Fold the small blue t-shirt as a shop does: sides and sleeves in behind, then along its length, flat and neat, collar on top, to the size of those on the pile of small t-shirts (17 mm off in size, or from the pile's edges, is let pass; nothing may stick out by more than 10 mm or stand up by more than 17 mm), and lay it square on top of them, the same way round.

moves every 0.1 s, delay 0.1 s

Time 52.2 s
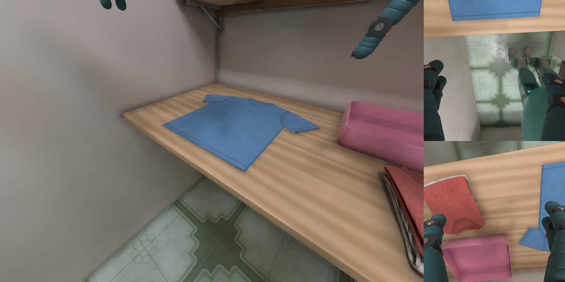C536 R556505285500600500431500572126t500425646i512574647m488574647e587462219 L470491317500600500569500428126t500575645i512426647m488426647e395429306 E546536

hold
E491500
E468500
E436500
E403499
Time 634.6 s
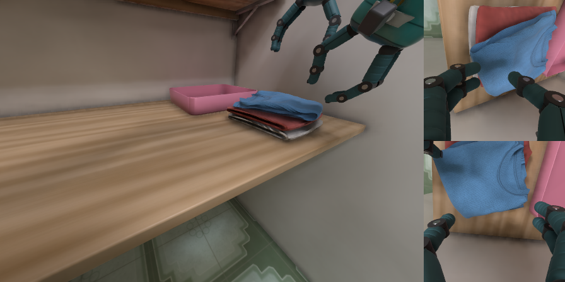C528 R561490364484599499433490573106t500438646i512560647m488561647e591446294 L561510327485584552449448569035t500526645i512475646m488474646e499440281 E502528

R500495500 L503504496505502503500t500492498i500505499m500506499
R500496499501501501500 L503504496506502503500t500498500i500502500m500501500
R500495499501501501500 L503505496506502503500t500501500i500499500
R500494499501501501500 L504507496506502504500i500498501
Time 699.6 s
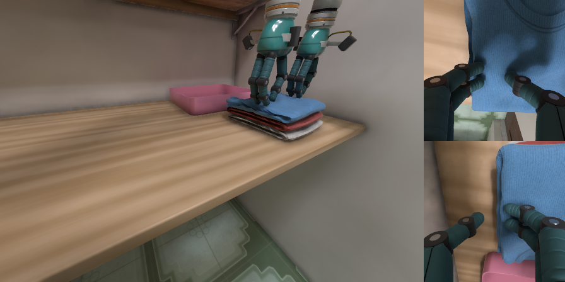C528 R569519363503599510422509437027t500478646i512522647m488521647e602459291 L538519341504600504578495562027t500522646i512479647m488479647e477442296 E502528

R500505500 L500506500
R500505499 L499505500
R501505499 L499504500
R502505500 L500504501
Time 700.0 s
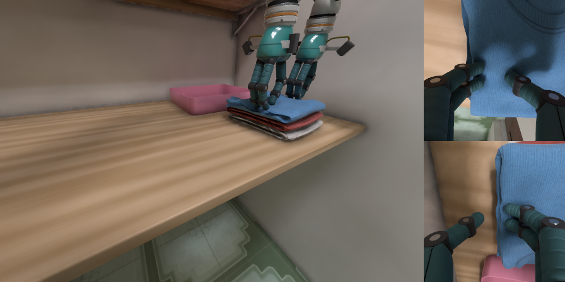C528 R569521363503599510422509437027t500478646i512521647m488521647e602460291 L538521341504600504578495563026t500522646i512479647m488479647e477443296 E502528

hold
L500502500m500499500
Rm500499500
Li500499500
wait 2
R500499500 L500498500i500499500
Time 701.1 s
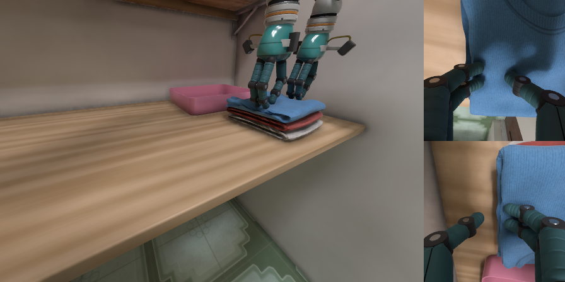C528 R570520363503599510422509437027t500478646i512521647m488521647e603460291 L538520341504600504578495562027t500522645i512478647m488478646e478443296 E502528

R500494501 L499494500m500501500
R499493501 L500493500
R499492501 L500493501
R497493503501500501500 L498494503
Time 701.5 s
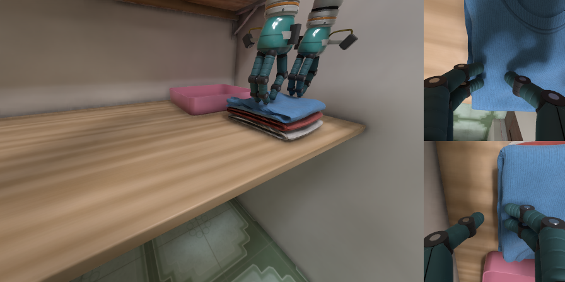C528 R569517363503599510423509437027t500478646i512521647m488521647e602459291 L538517341504600504578495562027t500522645i512478647m488479646e477442296 E502528

R496494505 L496495505
R494494507 L494495507
R493494508 L493496508
R492497510501500501500 L493498509
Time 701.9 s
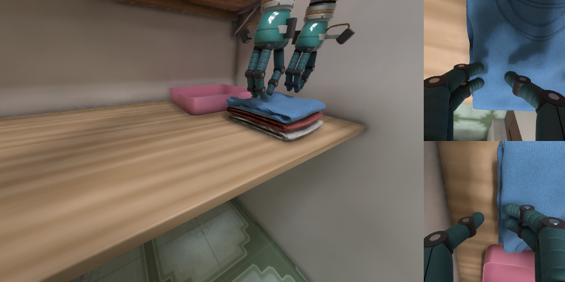C528 R567514366502599511422508437027t500478646i512521647m488521647e599458293 L535515344504600504578495562027t500522645i512478647m488479646e476441296 E502528

R493500511 L493500509
R492504511 L493503511
R492506511501500500500 L492505513
R494507508 L494506510
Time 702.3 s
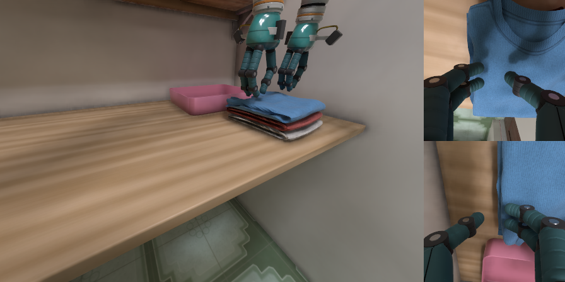C528 R563515371501599512422508438027t500478646i512521647m488521647e593459295 L532516349504600504578495563027t500522645i512478647m488479646e475444297 E502528

R496506505501500501500 L496506506
R498506503 L498506503
R499506501e499500501 L499506501
R500506500 L499506500
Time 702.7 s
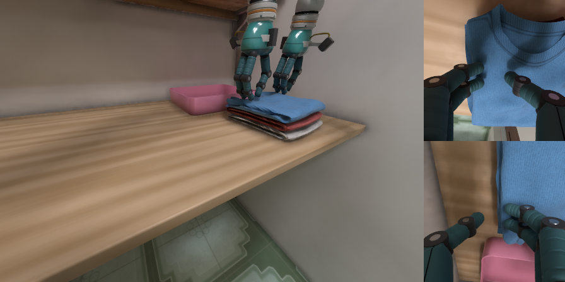C528 R562517373500599513422508438027t500478646i512521647m488521647e592460296 L531518350504600504578495562027t500522645i512478647m488479646e475446297 E502528

R500505500 L499506500
R500506500 L499505500
R500506501 L500505499
R500505501 L500504500
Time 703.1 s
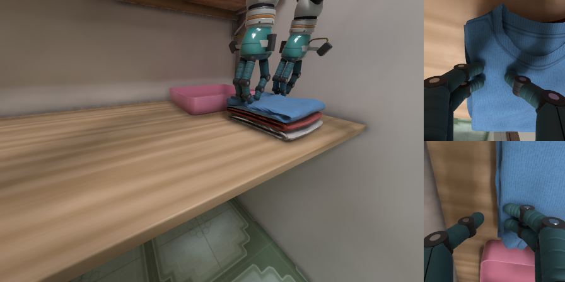C528 R562520373500599513422508438027t500478646i512521647m488521647e591461296 L530520350504600504578495563027t500522645i512478647m488479646e475447298 E502528

R500505500 L499504500
hold
Rm500501500 L500501500
hold
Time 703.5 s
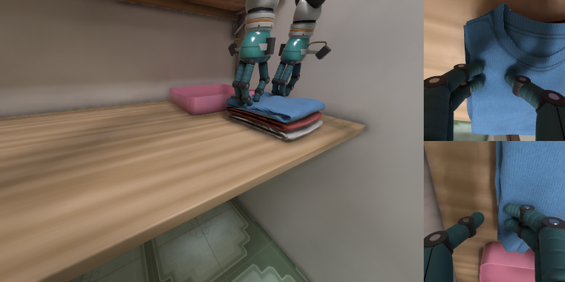C528 R562521373500599513422508438027t500478646i512521647m488521647e591462296 L530521350504600504578495563026t500522645i512479646m488479646e475448298 E502528

hold
Li500501500
hold
R500501500 L500501500m500499501
L500502500
R500502499
hold
R500501500 L500501500
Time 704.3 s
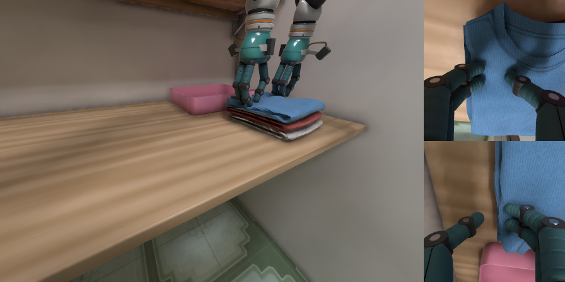C528 R562522372500599513422508438027t500478646i512521647m488521647e592462296 L530522350504600504578495563026t500522645i512479646m488479647e475448298 E502528

Li500499500m500499500
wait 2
R500499500t500492500i500509500m500509500 L500499501t500508500i500490501m500489500
R500497501t500484500i500520500m500519500 L500497501t500517500i500480500m500478499
R500496501i500522499m500521499 L500495500t500524500i500468499m500467498
R499494500i500519499m500513500 L501494499t500527500i500463497m500463497
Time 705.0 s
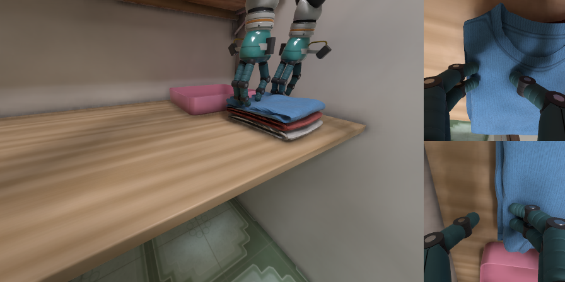C528 R562521373500599513422508438047t500468646i512531647m488532647e592461296 L530521350504600504578495562048t500532646i512468647m488467647e475448298 E502528

R499493499i500513499m500503500 L501493499i500480499m500481500
R500492499i500503500 L500492500i500494500m500495501
R500491499i500495501m500497500 L500491500i500503501m500504501
R499490500i500493501 L500491500i500504501
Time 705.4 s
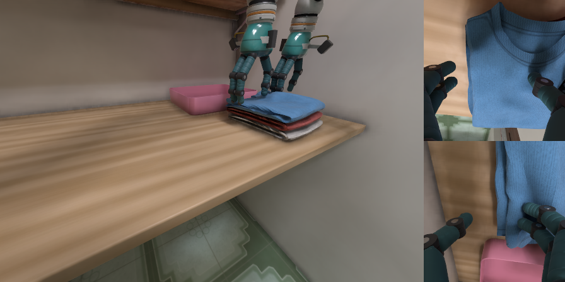C528 R562518372500599513422508438063t500462646i512545646m488539647e592460296 L530518350504600504578495562095t500555646i512443646m488443646e475446298 E502528

R500489499i500494501 L499490500500499499500
R502487498 L497488499501499498500
R504485495499500501500i500498500 L495486497502499498500
R505483491 L493486496502499498500
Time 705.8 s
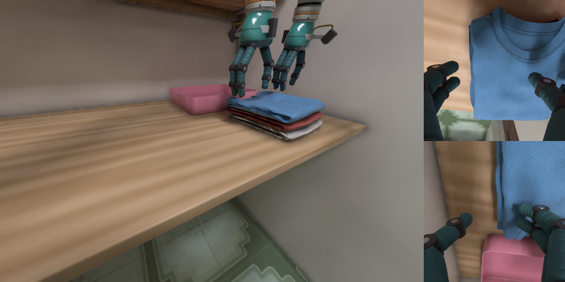C528 R562512372500599513422508438059t500462646i512538647m488538647e592458296 L530513350506600505577493563093t500555646i512446647m488445646e473442298 E502528

R507483488 L492485495502499498500e484479498
R508483488499500501500e514488492 L491485493501499497500e483477497
R507483487 L491484493501499497500e483479497
R506484488499500501500 L491484495502499498500e483483497
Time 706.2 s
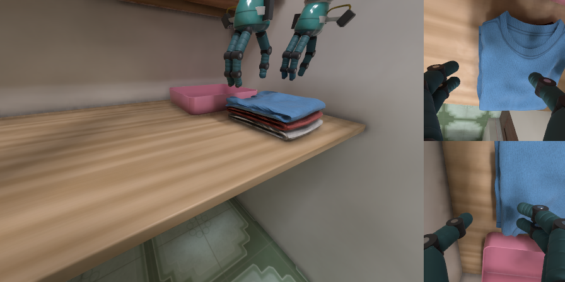C528 R566504366498599512422506438059t500462646i512538647m488538647e599452292 L526505347510599508576487564093t500555646i512446647m488445646e463431297 E502528

R506486488 L493485496
R507488489499500500500 L494487496501499499500
R507488489499500500500 L495487496
R506489489 L495488497500500499500
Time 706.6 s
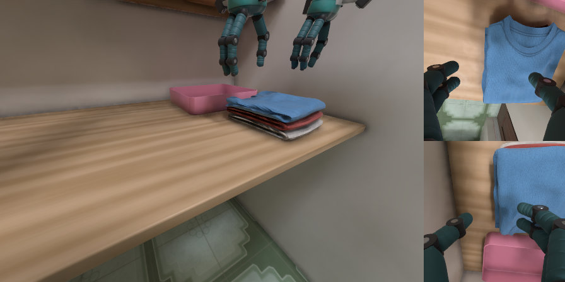C528 R568499361498599511422505437059t500462646i512538647m488538647e603450289 L523500346511599511575485565093t500555646i512446647m488445646e459426296 E502528

R506490490499500500500 L495489497500501499500
R506491490 L495490497501500499500
R506492491499500501500 L496491498
R505493491 L497492499500500499500
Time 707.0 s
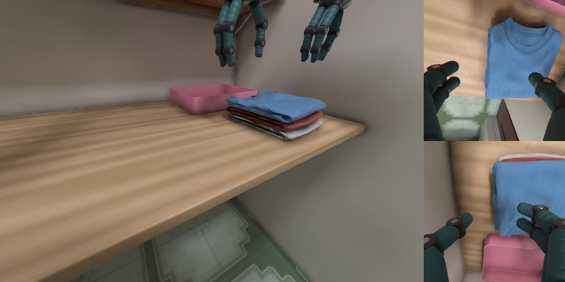C528 R571494357498599510422505437059t500462646i512538647m488538647e607448286 L521495344512599512574483565093t500555646i512446647m488445646e455423294 E502528

R505495492499500500500 L498493499
R504496493 L498494499
R502497496499500500500 L499496499
hold
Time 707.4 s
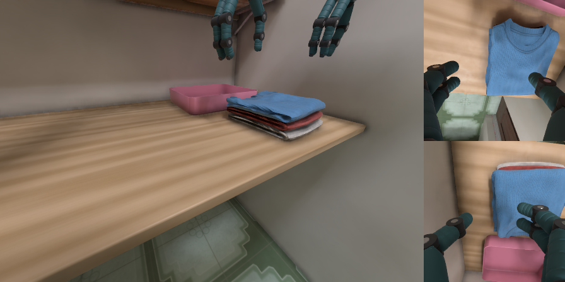C528 R573492354497600509422504437059t500462646i512538647m488538647e610447284 L520492344513598511574483565093t500555646i512446647m488445646e454421294 E502528

hold
hold
R499503501499500501500t500491500i500508500m500508500 L500500501501500500500
R497506501498500502500t500483500i500516500m500516500
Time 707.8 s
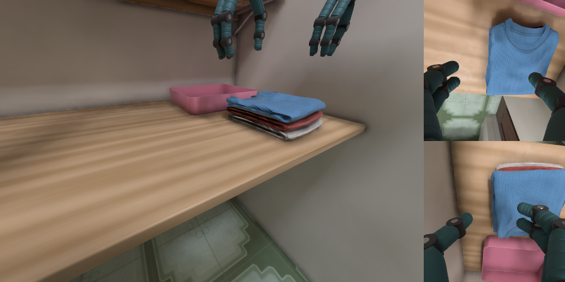C528 R573492354497600508422503437059t500462646i512538647m488538647e610447284 L520492344513598511574483565093t500555646i512446647m488445646e453421294 E502528

R495508502498500502500
R494509503498499503500
R494510502497499503500
R494511501497500503500
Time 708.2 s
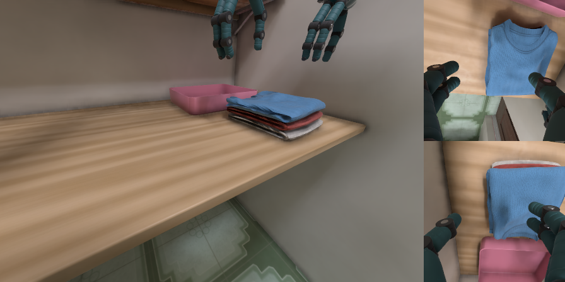C528 R570496354493600505423498437090t500446646i512553647m488553647e609449286 L520492344513598512574482564093t500555646i512446647m488445646e453421293 E502528

R494512502497500504500m500501500
R495513503496500504500
R496514502496499504500
R496514502496499504500
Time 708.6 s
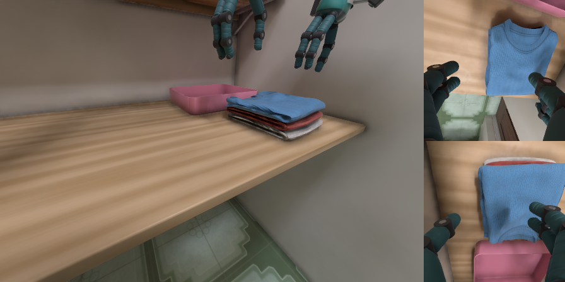C528 R568501355488599499423490437092t500445646i512553647m488554647e606452288 L520492344513598512574482564093t500555646i512446647m488445646e453421293 E502528

R495514502496500505500
R495514502496500505500
R496514502497499504500
R496513502498500503500
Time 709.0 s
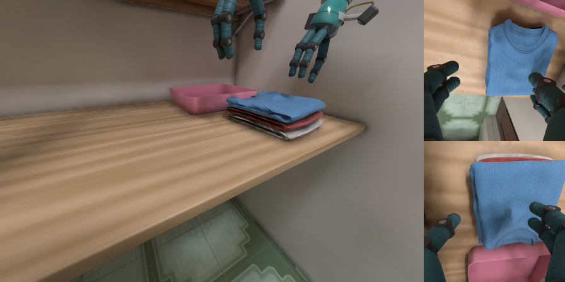C528 R566507356481598493425481437092t500445646i512553647m488554647e604456290 L520492344513598512574482564093t500555646i512446647m488445646e453421293 E502528

R497513502498500502500e495504503
R498513501
R498512501499500501500
R498513501499500502500
